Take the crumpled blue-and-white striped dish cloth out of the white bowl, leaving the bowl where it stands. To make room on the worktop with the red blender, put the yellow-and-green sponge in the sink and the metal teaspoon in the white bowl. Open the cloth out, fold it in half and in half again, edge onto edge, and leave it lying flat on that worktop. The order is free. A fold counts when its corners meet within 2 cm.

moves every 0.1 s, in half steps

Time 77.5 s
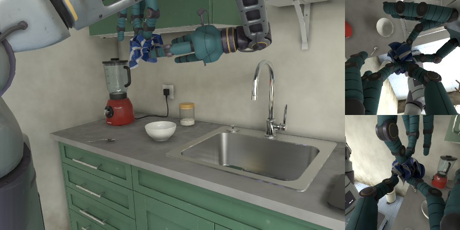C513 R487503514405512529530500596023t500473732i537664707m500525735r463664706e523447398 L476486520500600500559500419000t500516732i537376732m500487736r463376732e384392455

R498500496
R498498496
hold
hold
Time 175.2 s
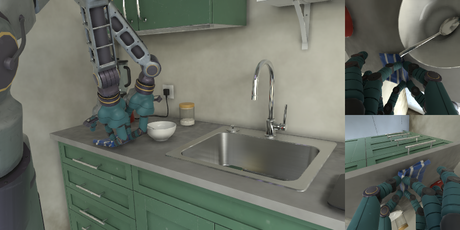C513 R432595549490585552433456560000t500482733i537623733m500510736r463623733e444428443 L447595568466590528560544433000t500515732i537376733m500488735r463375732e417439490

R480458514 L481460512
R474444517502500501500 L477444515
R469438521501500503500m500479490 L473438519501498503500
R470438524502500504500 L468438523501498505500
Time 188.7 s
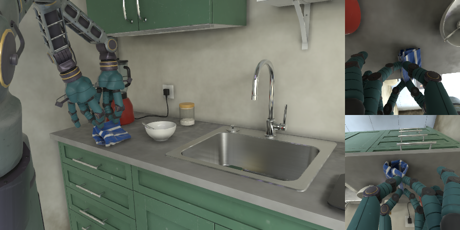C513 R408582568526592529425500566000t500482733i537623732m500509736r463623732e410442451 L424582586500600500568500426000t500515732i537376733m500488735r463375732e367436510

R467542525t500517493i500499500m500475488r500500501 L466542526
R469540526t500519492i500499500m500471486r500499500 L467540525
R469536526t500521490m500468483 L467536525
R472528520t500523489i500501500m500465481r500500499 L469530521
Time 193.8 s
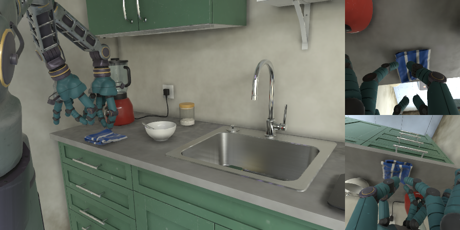C513 R397578569525592530411509545014t500476731i537663707m500519733r463658713e407443452 L414590595500600499568500426025t500528732i537336707m500475734r463336707e364443515

R519504476490468489500r500507494 L499528497
R519504476490470489500r500506494 L499522497
R517504475490470489500 L498522499
R520502477492470490500 L498522499
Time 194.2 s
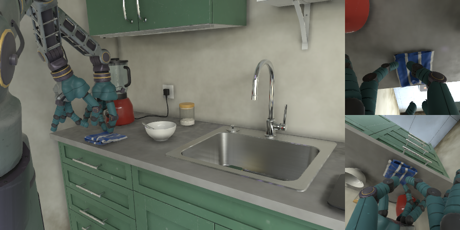C513 R401579564525592530404519520019t500475731i537664706m500522735r463659711e412439450 L413595596500600499568500426025t500528732i537336707m500475734r463336707e364446516

R520502477491470492500r500506494 L499520497
R518504478489470491500r500506494 L501516498
R517504480490470489500 L501510498
R518510481491470492500
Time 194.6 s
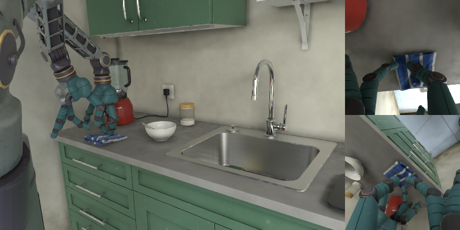C513 R405580560524593529404527495019t500475731i537664707m500522735r463659711e417436449 L413598596500600500568500426024t500528732i537336707m500475734r463336707e365448517

R521512484491468492500
R521514484491468492500
R519516488492470490500
R519516488492470490500 L499500497
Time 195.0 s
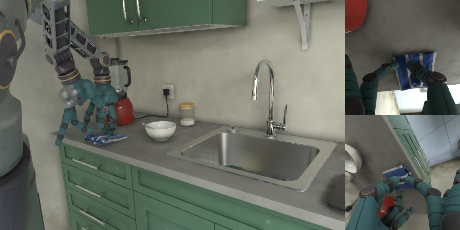C513 R409583558523593529410532469019t500475731i537664707m500522735r463659711e423436450 L413598596500600500568500426024t500528732i537336707m500475734r463336707e365448517

R521516489491470492500
R521516489491470492500 Lt500499499
R521516489491468492500
R518518490491468492500
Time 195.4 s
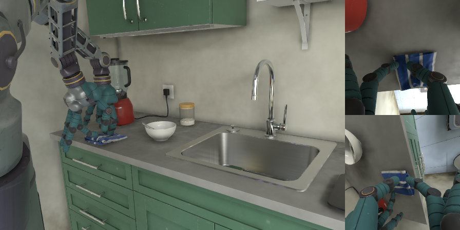C513 R413586556522594527423534446019t500475731i537664707m500522735r463659711e429438450 L413598596500600500568500426024t500527731i537336707m500475734r463336707e365448517

R518516490492470493500
R518516490492474493500 Lt500501500
R514510492494480494500
R509506493498486496500
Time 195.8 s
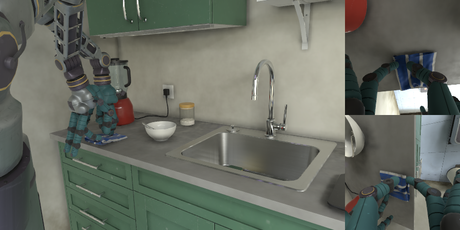C513 R416589555522594527437534431019t500475731i537664707m500522735r463659711e434439451 L413598596500600500568500426024t500527731i537336707m500475734r463336707e365448517

R503504495498494499500
R502502497500498500500
hold
hold
Lt500499500m500503499r500501501
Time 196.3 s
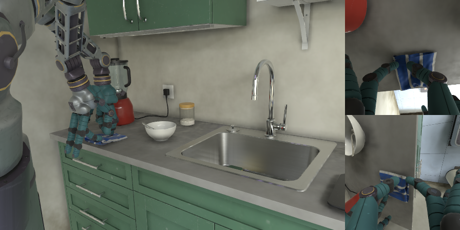C513 R417590555522594527438534429019t500475731i537664707m500522735r463659711e435439451 L413598596500600500568500426024t500528731i537336707m500475734r463336707e365448517

Lt500496499i500504503m500507498r500507506
Lt500493498i500510509m500511497r500510508
L498502499i500510509r500510508
Lt500497499i500510508m500503499r500510508
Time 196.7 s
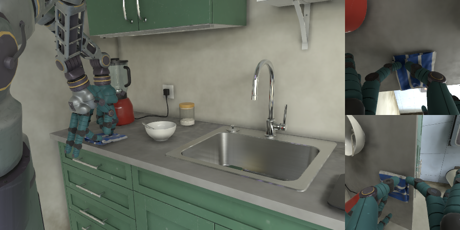C513 R417590555522594527438534429019t500475731i537664707m500522735r463659711e435439451 L413598596500600500568500426009t500522730i537345715m500485732r463346715e365448517

L501500498t500499501i500510508m500499501r500510507
Lt500501501i500504503m500497502r500511507
Li500497498m500496502
Li500494495r500501501
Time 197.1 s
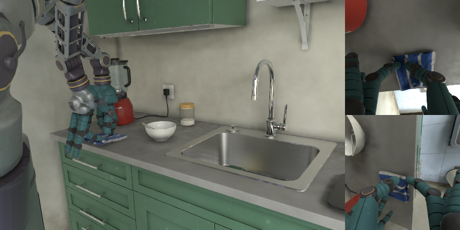C513 R417590555522594527438534429019t500475731i537664707m500522735r463659711e435439451 L413598596500600500568500426012t500522731i537351719m500483733r463357722e365449517

L499500497i500493494r500495497
Lt500501501i500493494r500492495
Li500490492m500498501r500491494
R497508501 Li500489491r500492494
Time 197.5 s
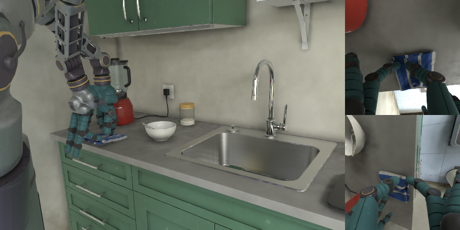C513 R417590555522594527438534429019t500475731i537664707m500522735r463659711e435439451 L413598596500600500568500426013t500523731i537348717m500482734r463348717e365449517

R497520505 L500502496i500490492r500493495
R498528508 L499504497502500501500r500495496
R498530508500500500500 Li500494495r500496497
R497524505 Li500497497r500497498
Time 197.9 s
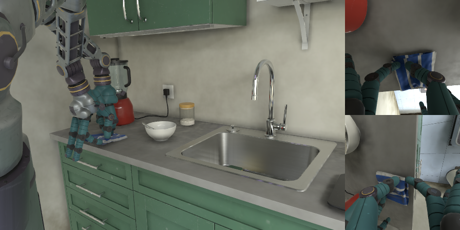C513 R416596557522594526438534429019t500475731i537664707m500522735r463659711e433444454 L413598596500600501568501426014t500523731i537340711m500481734r463342712e365448517

R499520502 Li500498498
R501512498 Lr500498498
R501504498 Lr500498498
Li500496496
Rm500501500
hold
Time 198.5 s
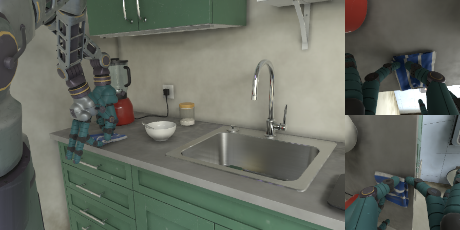C513 R416598557522594526438534429018t500475731i537664707m500522734r463659711e433446455 L413598596500600500568500426014t500523731i537343713m500481734r463342712e365448517

Rm500502500
hold
R501502498
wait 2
Rt500503501m500498501r500505495
Rt500504500m500496500
Rt500505500
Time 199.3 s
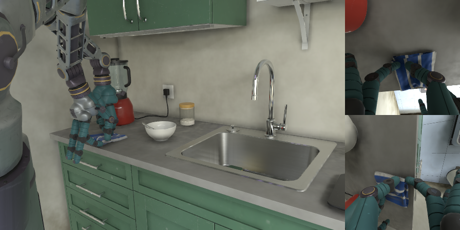C513 R416598557522594526438534429015t500477732i537664707m500521734r463658712e433446455 L413598596500600500568500426014t500523731i537344714m500481734r463342712e365448517

Rt500505500m500495500
Rt500505500
Rt500505500m500496500r500507494
Rt500505500m500495500
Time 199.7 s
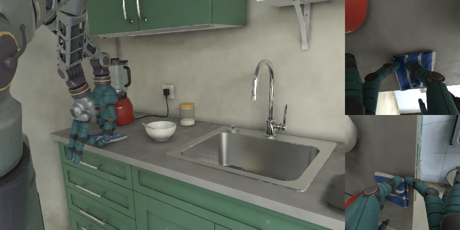C513 R416598557522594526438534429007t500482732i537664707m500517735r463658712e433446455 L413598596500600500568500426014t500523731i537344714m500481734r463342712e365448517

R499500497t500505500
Rt500506500m500494500
Rt500507497i500499501m500490496r500499500
Rt500515493i500494505m500478490r500495504
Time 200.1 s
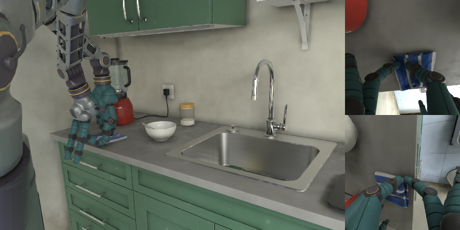C513 R416598557522594526438534429000t500485733i537664707m500513735r463663708e433446455 L413598596500600500568500426014t500523731i537344714m500481734r463342712e365448517

Rt500523488i500489509m500466482r500490508
Rt500524489i500490509m500465482r500490508
Ri500490508r500490508
Rt500524489i500490507r500490507
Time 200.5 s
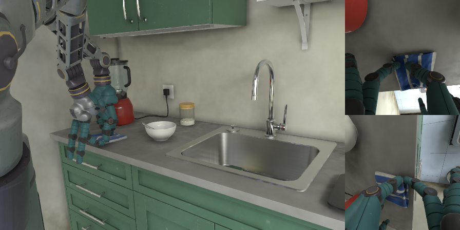C513 R416598557522594526438534429000t500486732i537653716m500513735r463652716e433446455 L413598596500600500568500426014t500523731i537344714m500481734r463342712e365448517

Ri500490507r500489507
Ri500489507r500489507
R499496497i500489507r500489507
R498488499i500491505r500489506
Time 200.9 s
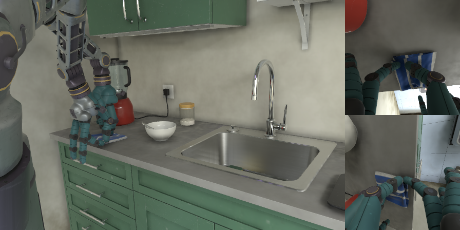C513 R416598557522594526438534429000t500486732i537639725m500513735r463639725e433446455 L413598596500600500568500426014t500523731i537344714m500481734r463342712e365448517

R496478500i500493504r500489506
R495474501i500495502r500492504
R492476502i500495502r500492503
R489482503i500496502
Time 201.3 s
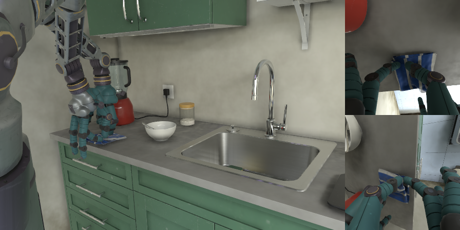C513 R414593558521594527438534429000t500486732i537631730m500513735r463627731e433444454 L413598596500600500568500426014t500523731i537344714m500481734r463342712e365448517

R490486501i500495502r500497501
Ri500495502
R498498499
Ri500498501
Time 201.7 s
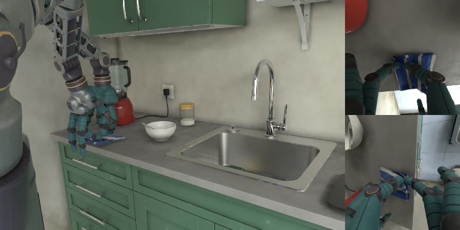C513 R413591559522594526438534429000t500486732i537625732m500513735r463624732e432443454 L413598596500600500568500426014t500523731i537344714m500481734r463342712e365448517

hold
R499504497
R500510496
R500518496
R500522493
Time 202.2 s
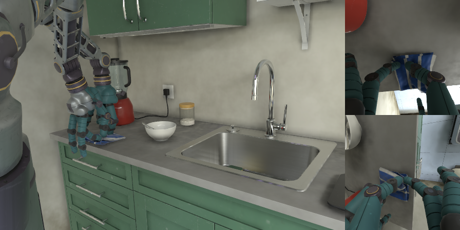C513 R413593558522594526438534429000t500486732i537624732m500513735r463624732e432445454 L413598596500600500568500426014t500523731i537344714m500481734r463342712e365448517

R500520493
R500518496
R502514497
R502508497
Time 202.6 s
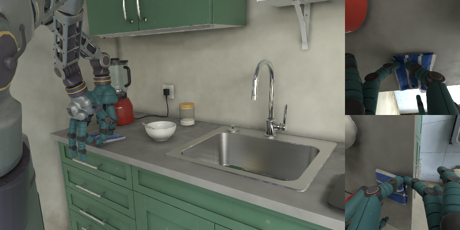C513 R413597558522594526438534429000t500486732i537624732m500513735r463624732e431446455 L413598596500600500568500426014t500523731i537344714m500481734r463342712e365448517

hold
hold
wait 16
Rt500521490i500504498m500469484r500504499
Rt500509495i500519490m500484492r500518491
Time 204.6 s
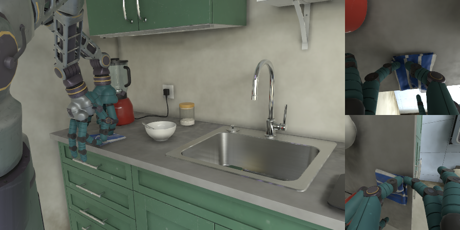C513 R413597558522594526438534429000t500486732i537627731m500513735r463627731e431446455 L413598596500600500568500426014t500523731i537344714m500481734r463342712e365448517

Rt500495499i500532481m500501498r500528484
Rt500491500i500528482m500508500r500522487
Rt500490500i500519486m500509500r500521485
Ri500511490m500509502r500515488
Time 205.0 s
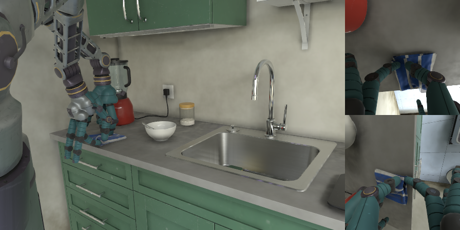C513 R413597558522594526438534429014t500478732i537660711m500519734r463657713e431446455 L413598596500600500568500426014t500523731i537344714m500481734r463342712e365448517

Rt500497500m500506501r500510491
Ri500503497m500501500
Rt500501500i500506494m500499500r500502498
Ri500506494m500498500r500505495
Ri500506494
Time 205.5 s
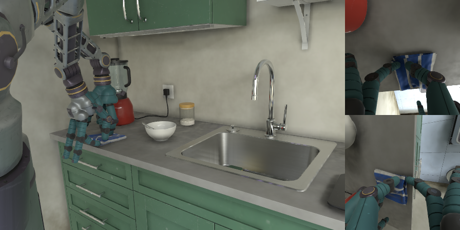C513 R413597558522594526438534429017t500476732i537659711m500521735r463660710e431446455 L413598596500600500568500426014t500523731i537344714m500481734r463342712e365448517

hold
Ri500506494
R500494496 L499496497
R499482495r500506495 L499480495
R498470492502502501500 L499466495
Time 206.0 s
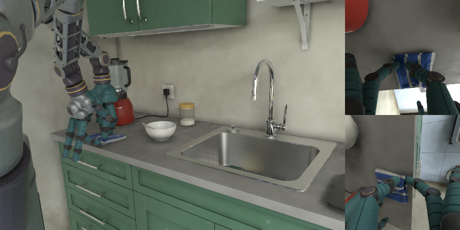C513 R413595558522594527438534429016t500477732i537658712m500521735r463663708e431445454 L413596596500600501568501426014t500523732i537344714m500480734r463342712e365447517

R498464487i500506494r500504496 L499456495
R497460485r500500499 L498452492t500504500i500494494m500495500r500494494
R496456484r500499501 L500448488e486474489
R497456482i500507494 L500448488r500494494e486476489
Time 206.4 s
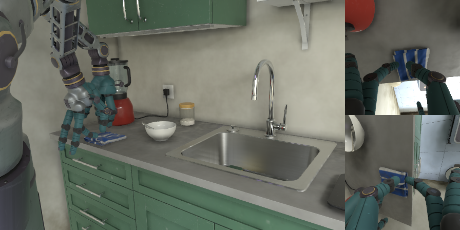C513 R412585555521594527438535430016t500477732i537658712m500521735r463665706e432438451 L413585594500600501568501426022t500526732i537345714m500476734r463342712e363440513

R497462485 L499456490498500499500i500493494
R498476487 L500474493i500493494r500494494
L500490496
R499500497 Li500494494
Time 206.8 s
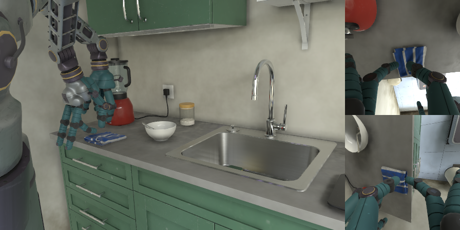C513 R412581553521594527437534430016t500477732i537664707m500521735r463664707e433434448 L413580594500600501568500426023t500527732i537341712m500476734r463343713e361437512

Li500494494r500493494
Lr500490491
R504494486 L499502486t500496500i500494494m500504500r500493494
R509484468 L498506464
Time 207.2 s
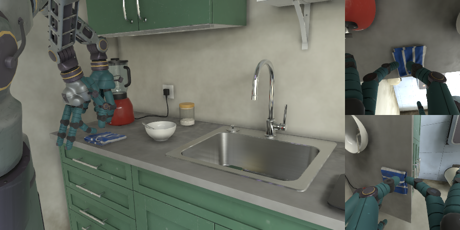C513 R412580552522594527437534430016t500477732i537665706m500521735r463664707e433433448 L413581592500600500568500426020t500525732i537342712m500477734r463337708e361436511

R519470448 L496510444t500496500m500504500
R526460429 L496512432t500496500m500504500
R530454418 L495516430t500496500i500493494m500504500
R529454415 L496520435t500496500m500504500
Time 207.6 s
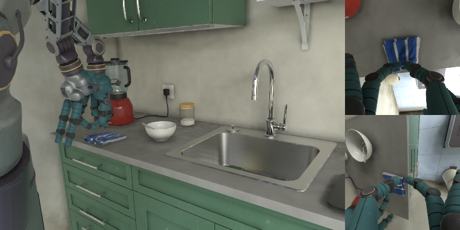C513 R418571537521593529438536430016t500477732i537665706m500521735r463664707e437420438 L412584578500600501568501426010t500521731i537340711m500482734r463336707e359429507

R529454415496500500500 L495526450t500496498i500495496m500507497r500501501
R531454416 L493532468t500499500i500497497m500501500r500500499
R530456418 L492532482t500496499i500501500m500507498r500501501
R530456418 L494526490t500490496i500505504m500516494r500505504
